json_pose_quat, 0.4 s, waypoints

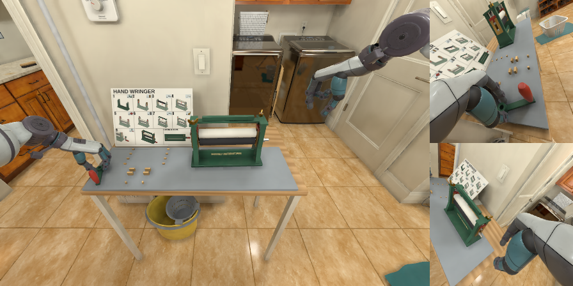R 724 -392 328, 0 0 -100, 92 38 0, 18, tips 21 31 153, 22 85 155, 9 54 92. L 796 464 35, 0 0 -100, -46 89 0, 19, tips 21 -37 154, 34 -77 155, 9 -77 155. Base. Head -4 38. Camera 219 -7 592, 79 -6 -62, -8 -100 0
{"right": {"position": [0.724, -0.392, 0.328], "rotation": [0.001, -0.555, -0.832, -0.002], "gripper": 0.018, "thumb": [0.021, 0.031, 0.153], "index": [0.022, 0.085, 0.155], "middle": [0.009, 0.054, 0.092]}, "left": {"position": [0.796, 0.464, 0.035], "rotation": [0.001, -0.235, 0.972, -0.001], "gripper": 0.019, "thumb": [0.021, -0.037, 0.154], "index": [0.034, -0.077, 0.155], "middle": [0.009, -0.077, 0.155]}, "base": [0.000, 0.000, 0.000], "head": [-0.077, 0.664]}

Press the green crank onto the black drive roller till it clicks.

{"left": {"gripper": 0.001, "thumb": [0.023, -0.062, 0.145], "index": [0.032, -0.066, 0.151], "middle": [0.008, -0.068, 0.150]}}
